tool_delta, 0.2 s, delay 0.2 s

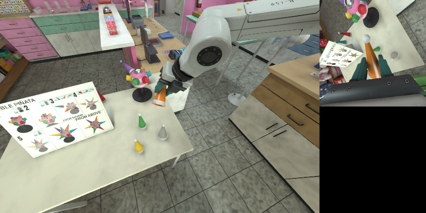R 10 289 307, -43 86 29, 90 44 1, 34. Base. Head -20 52. Camera 1400, 0 79 62, 100 0 0

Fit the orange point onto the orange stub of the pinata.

R500500500500500500466 B552525499 E500499
